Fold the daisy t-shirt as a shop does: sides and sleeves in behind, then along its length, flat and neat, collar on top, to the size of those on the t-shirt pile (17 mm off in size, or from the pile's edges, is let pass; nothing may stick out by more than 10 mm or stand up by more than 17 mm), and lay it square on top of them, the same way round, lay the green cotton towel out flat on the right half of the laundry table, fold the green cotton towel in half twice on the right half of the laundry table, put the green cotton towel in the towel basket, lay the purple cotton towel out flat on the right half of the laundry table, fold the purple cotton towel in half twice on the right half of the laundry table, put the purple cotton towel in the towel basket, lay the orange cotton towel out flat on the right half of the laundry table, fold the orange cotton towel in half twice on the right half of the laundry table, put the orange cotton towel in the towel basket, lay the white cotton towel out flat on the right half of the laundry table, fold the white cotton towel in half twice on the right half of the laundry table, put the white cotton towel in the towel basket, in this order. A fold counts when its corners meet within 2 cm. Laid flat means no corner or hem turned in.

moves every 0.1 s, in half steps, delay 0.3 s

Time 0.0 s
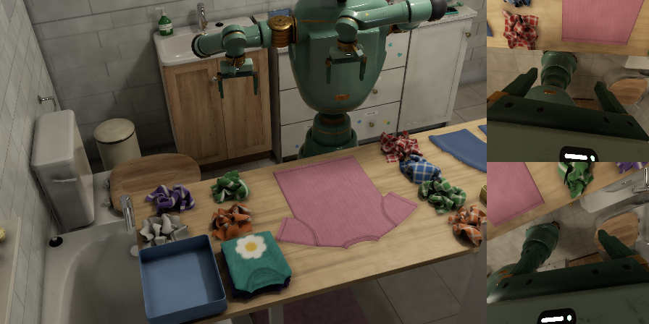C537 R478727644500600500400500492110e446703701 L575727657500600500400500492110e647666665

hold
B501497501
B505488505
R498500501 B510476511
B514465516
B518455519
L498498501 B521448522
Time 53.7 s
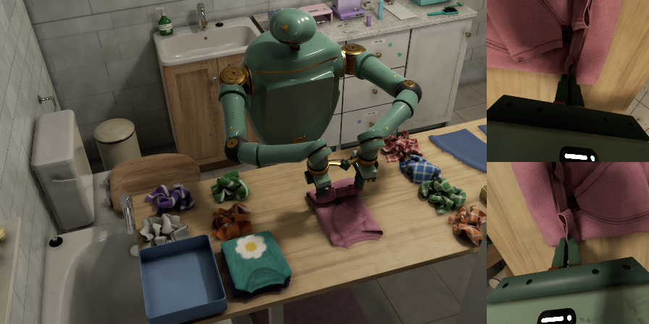C537 R545791576509598518523516404004e476753598 L578792582490599513480485597004e626731634

R513502434480502495500 L512504432480498495500
R515508434478502494500 L515504434478498496500
R517514435478502494500 L516510437476498496500
R516520437475502492500 L514518440476500494500
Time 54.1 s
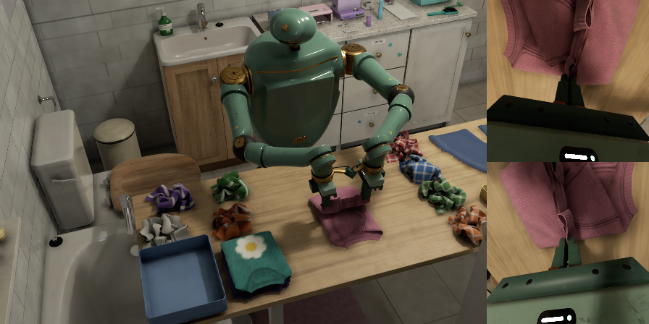C537 R548791562512599509522506403004e483752598 L581792568490599503479495598004e619733631

R511520451478502494500 L511520451478500496500
R505516467482500495500 L505514467484500496500
R503508482 L502506485
L501500496496498499500
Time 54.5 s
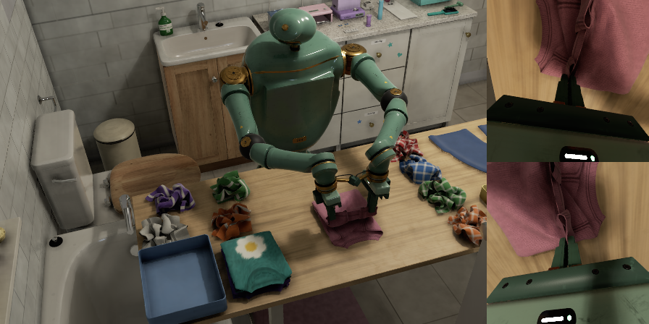C537 R551794548516599494521491403004e489752599 L584794554493599488478510597004e613735629

hold
hold
hold
R501502496498502501500 L499504498498500499500
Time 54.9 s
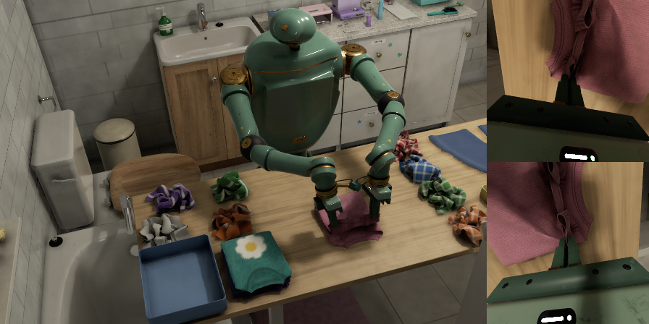C537 R551797544518598487521483404004e489753600 L584797550495598481478517596004e612737629

R501504489 L500508494496500499500
R503508482496500499500 L501512489496500499500
R504510478493500498500 L503512487494500500500
R504510478491502498500 L501514487494500500500
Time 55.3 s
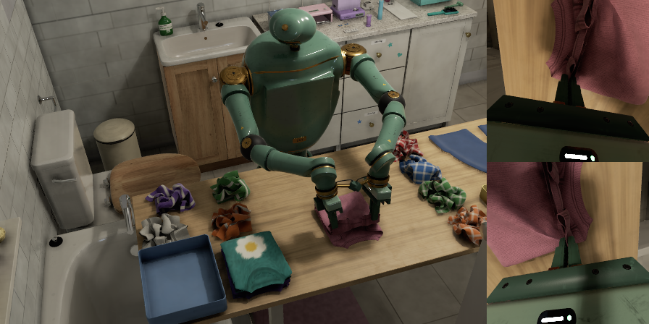C537 R552797543517597486520483404004e489753600 L585797550495598480478518596004e612737629

R504508478491502498500 L501512487493500498500
R503508482 L499510490493500498500
R503506487496500499500 L500506492
R502504493
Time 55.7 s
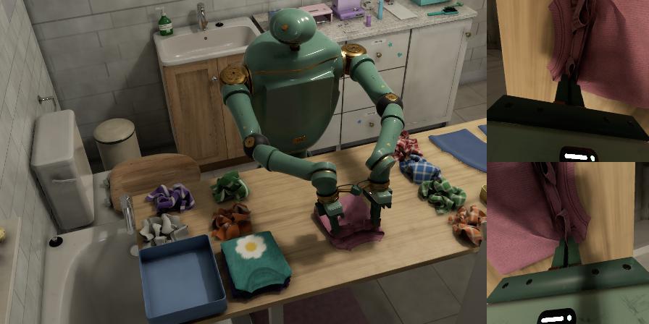C537 R553800538518597482519479404004e492753600 L585800547495597477478522595004e610739628

hold
hold
hold
R502494493495500497536 L502494493494498500537
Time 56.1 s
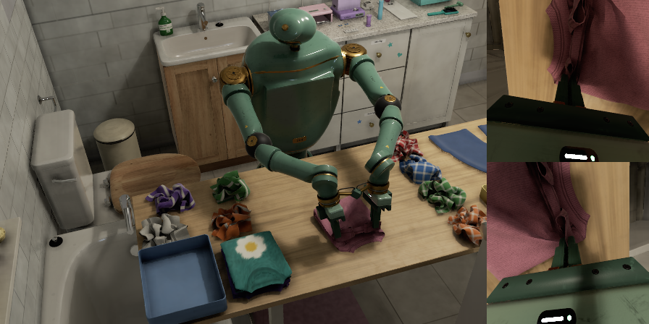C537 R553801536519596480519476405004e494752600 L585802545496597474478524594004e609740628

R504488486491500496500 L506490484489498499500
R506490484489502497500 L507488479489500497500
R507492481489502497500 L507490479489500497500
R510494476489500497500 L508492477487498497500
R511494474486500496500 L509494475485498498500
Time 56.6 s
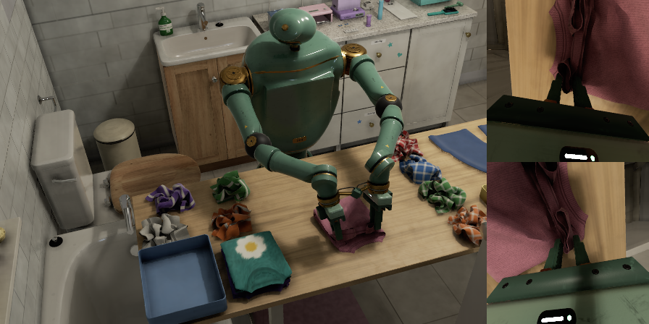C537 R554800534520595477519473406037e493752600 L586801543496596471477528593036e610740628

R511494474484502496500 L508494471485500498500
R509492475484502496500 L508492471485500498500
R509482479484500496500 L508482477482500497500
R504470484484500496500 L509468487482500497500e531482506
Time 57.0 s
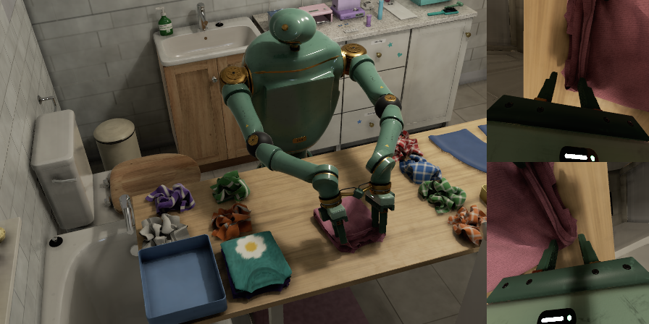C537 R556799529522592469517465408040e495751600 L587799538498592462477537590041e609740628

R495456491488502495500 L512452497487498497500
R490450494493502496500 L509448504
R491468498496500499500 L505466505498500499500
R498486501
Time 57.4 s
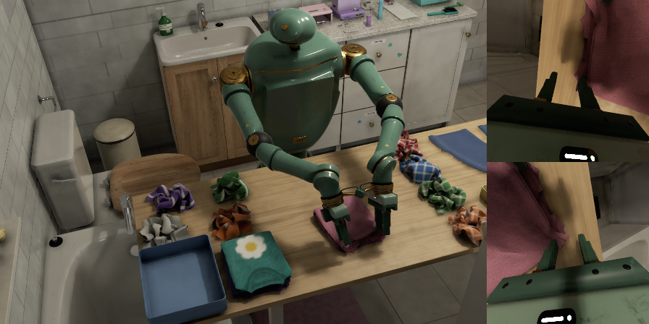C537 R557795525524588458516454412040e494751600 L589796533500587451478547585041e611739629

L500498500
L498498501
hold
hold
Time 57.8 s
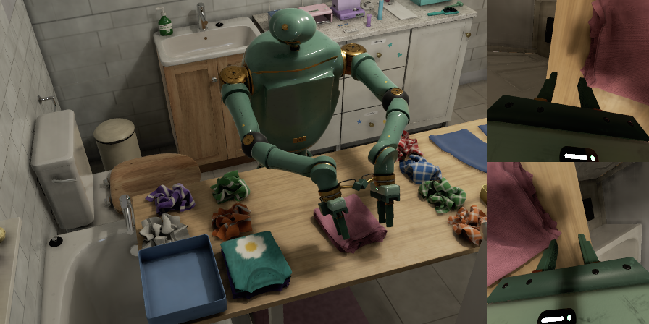C537 R556789524525586455515451414040e491750599 L591789534501586449478550584041e615735630

hold
R499498502
R499496502
hold
hold
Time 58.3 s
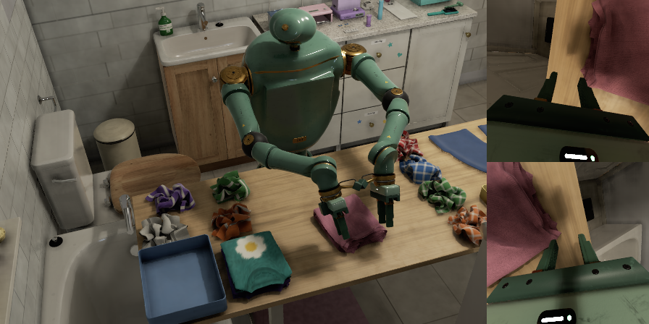C537 R556789524525586455515451414040e491750599 L590789534501586449478550584041e615735629

hold
R483490513506506500520 L503488520505496503540
R462480529513512501500 L509476541510492506540
R438470546519518501500 L516464564517488508540
R424468561525522501500 L518462578522486511529
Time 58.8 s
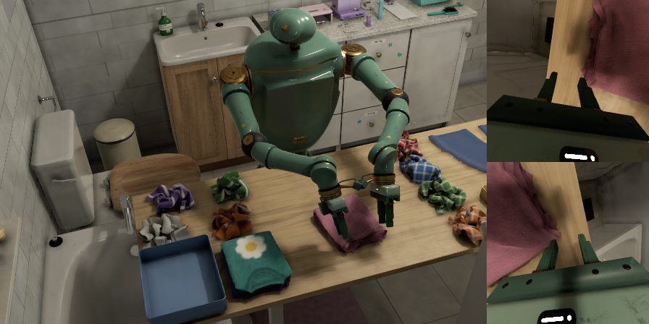C537 R556788524525586455515451414040e490750599 L590789534501586449478550584041e615735629

R417466567530526502500e428496493 L517462589524484512500e556460530
R422464570530526502500e431486492 L514468594526482511500e550460532
R421464574526528503500e428480495 L513474600525480509500e549462534
R422470576524528504500 L512480601522478506500
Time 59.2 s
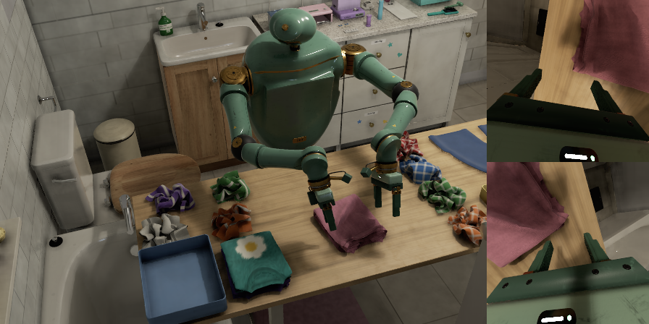C537 R544783533520591463504462408060e479752598 L593782545500591458469540586110e625730634

R420472578522530506500 L512484601522474504500
R420472578521530507500 L511488599522470504500
R425474579519532507500 L509494599519468503500
R432476577519530509500 L505498598519468503500
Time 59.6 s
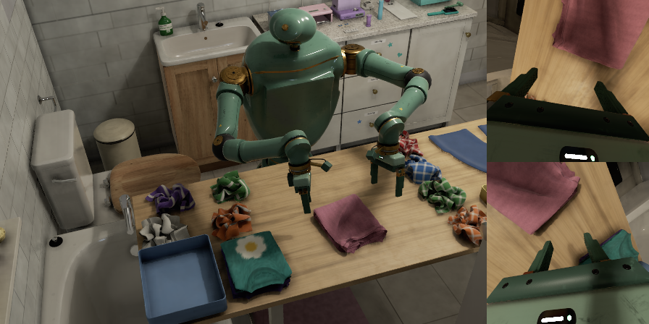C537 R528776548514596477484479404060e463749597 L596777565499596473454524586110e637722641

R449482562517524508500 L502500582517476501500
R467490545512518505500 L502500558513484501500
R484496523 L500502531506490500500
R494498510 L499500513
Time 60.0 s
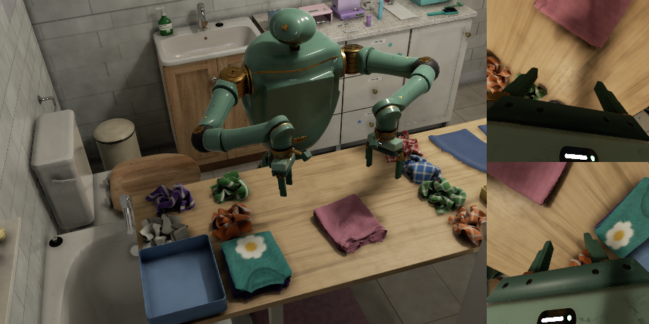C537 R513771565505599487464489407060e447739600 L598775586501599486435512575110e644716649

R499498502502500501500 L501500504
hold
hold
B500500499
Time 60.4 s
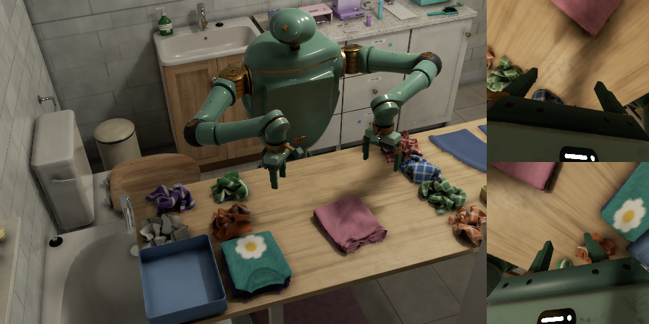C537 R508769571502600491457493410060e443735601 L598775594502600490429508570110e647714651

B502502492
B506505477
B510508461
B513512448
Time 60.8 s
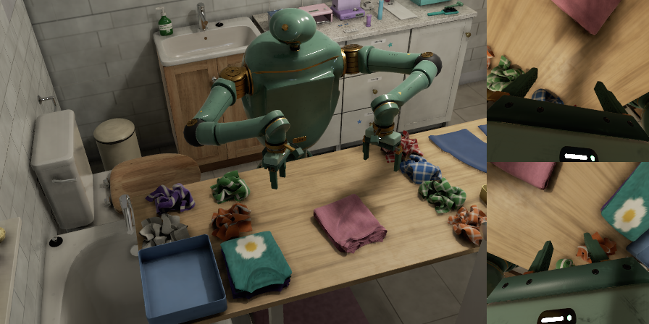C537 R508769571502600492457493410060e443735601 L598776594502600491430508571110e647714651

B516514439
B518515431
B518515430
B517515433
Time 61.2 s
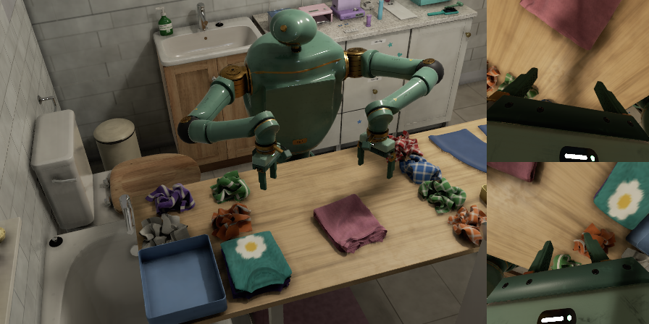C537 R498769570501600492448493415060e436735607 L590776584501600491437508577110e644714636

B516514439
B513512448
B509508463
B505504480
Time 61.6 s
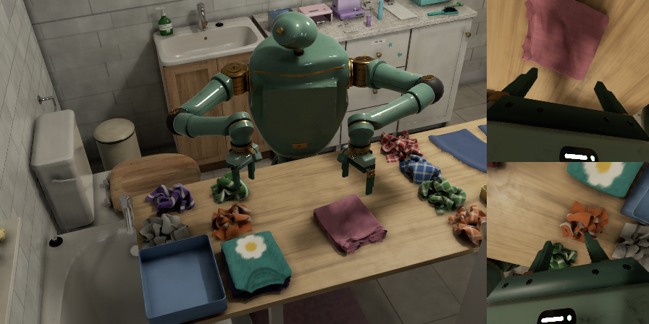C537 R478769573499600492432494427060e424735621 L571776567499600491454508589110e634714608

hold
hold
hold
hold
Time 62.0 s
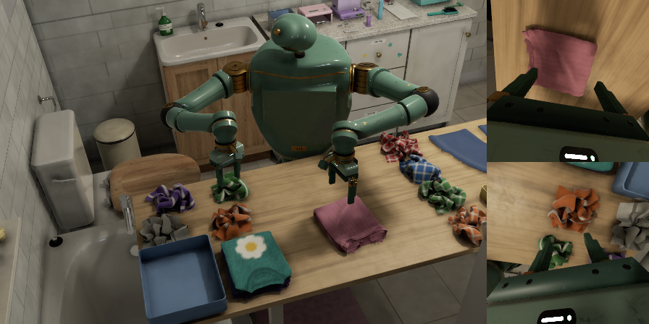C537 R466769576498600492424494436060e419735630 L558776560498600491465508593110e626714593

hold
L504500499500508500500
L507502496501518498500
L510506493501528498500
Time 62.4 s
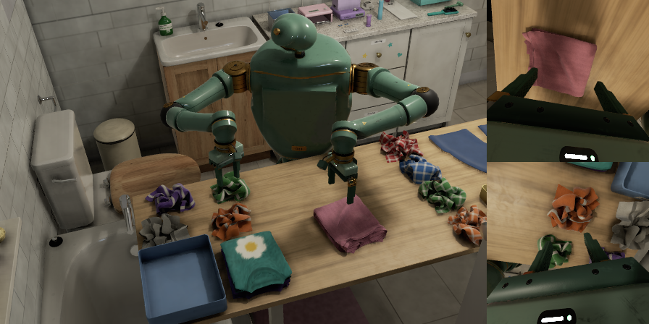C537 R466769576498600492424493436060e419735631 L558776560498600491465508593110e626714593

L512506492501534498500
L512508492501536496500
L511510495503538495500
L510510493503538495500
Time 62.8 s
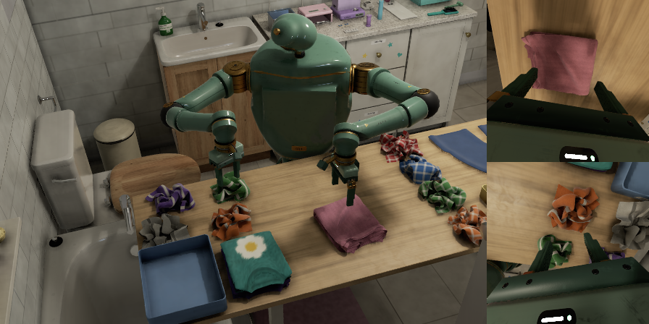C537 R467769576498600492424493436060e419735630 L560777559498600492479507598110e627715593

L510510493501536498500
L509510493501536498500
L509512493501538496500
L507512494501538496500
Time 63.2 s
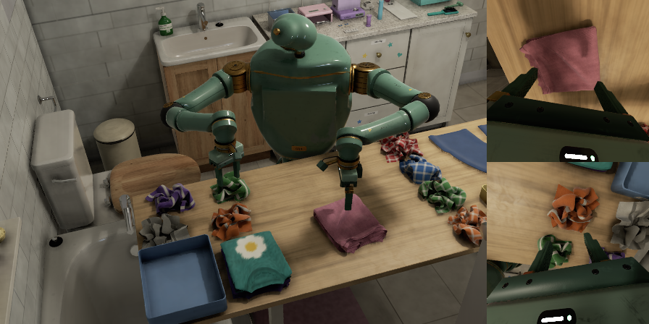C537 R467769576498600492424493436060e419735630 L562779557499600494508506600110e627719593

L505514496503536497500
L503512495503536497500
L503514495502538499500
L503516497500538500500
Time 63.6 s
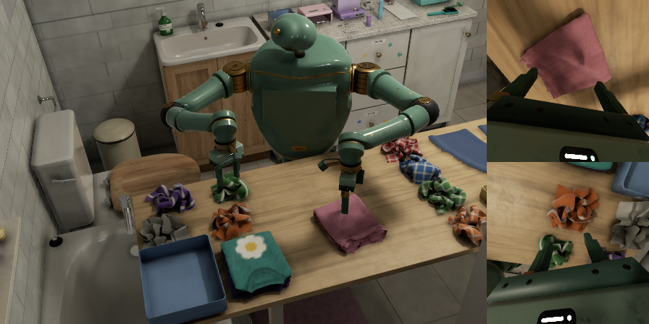C537 R467769576498600492424493436060e419735630 L564782555500600496535504594110e627723592

L504518499500536500500
L502518499502536499500
L502518499502536499500
L500520500502538499500
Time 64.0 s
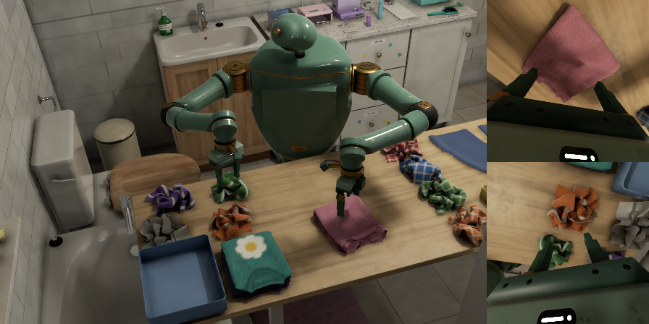C537 R467769576498600492424493436060e419735630 L564785554500600497560502580110e627727592

L499522498500538500500
L499524498500536500500
L500524500502534499500
L500518500502528499500
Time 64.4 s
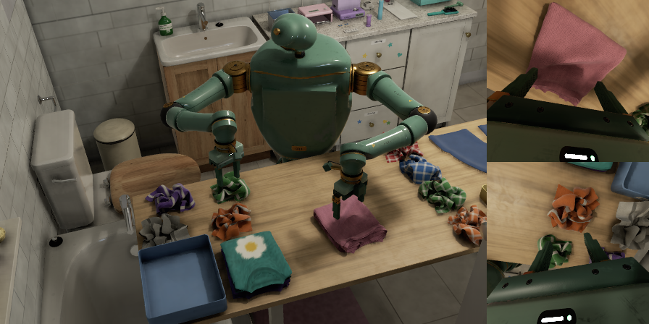C537 R467769576498600492424493436060e419735630 L565789554500600499580500560110e627731592

L501512502500520500500
L501506502500510500500
hold
hold
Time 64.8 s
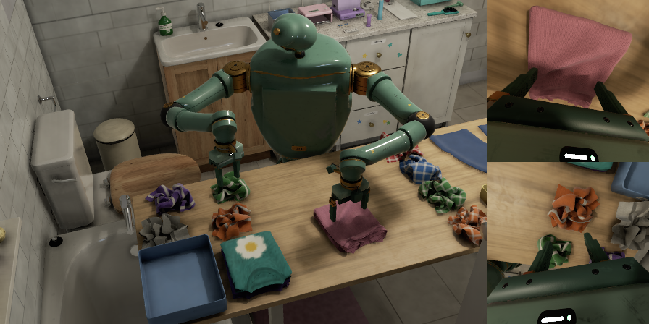C537 R467769576498600492424493436060e419735630 L565794554500600500591500541110e626736592

L502506501
L502514501
L502524501
L502530501
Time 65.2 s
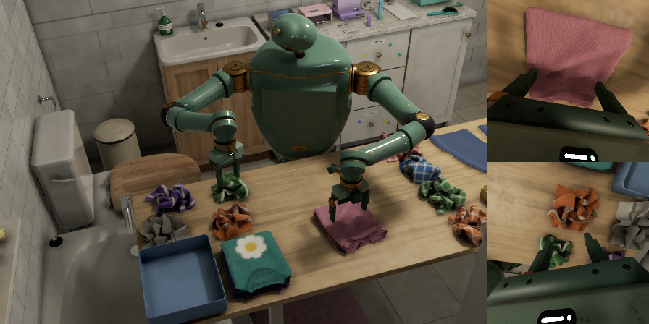C537 R467769576498600492424493436060e419735630 L565795554500600500592500538110e626737592

L502532501
L502530501498502501500
L501524502
L501516502500500500500
